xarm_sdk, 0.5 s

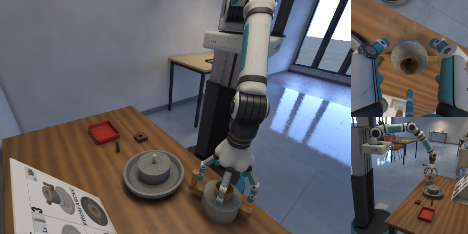R 639 269 865, -1 0 -100, 73 69 -1, 140, tips 0 -78 147, 74 -24 147, 45 63 147, -46 63 147, -74 -24 147. Base. Camera 1055 334 1297, -73 -47 -50, -57 82 7
arm.set_servo_cartesian([639.3, 268.8, 864.6, -179.7, -0.1, 133.5])
arm.set_gripper_position(753)
arm.move_thumb(0.0, -78.3, 146.9)
arm.move_index(74.0, -23.8, 146.6)
arm.move_middle(45.5, 63.1, 146.6)
arm.move_ring(-45.7, 63.1, 146.7)
arm.move_little(-73.9, -23.9, 146.8)
base.move(0.0, 0.0, 0.0)

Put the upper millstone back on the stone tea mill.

arm.set_servo_cartesian([640.6, 269.7, 793.8, -180.0, -0.2, 133.3])
arm.set_gripper_position(710)
arm.move_thumb(0.0, -72.3, 146.9)
arm.move_index(69.0, -22.8, 146.6)
arm.move_middle(42.5, 59.1, 146.6)
arm.move_ring(-42.7, 59.1, 146.7)
arm.move_little(-69.9, -22.9, 146.8)
base.move(0.1, 0.0, 0.0)
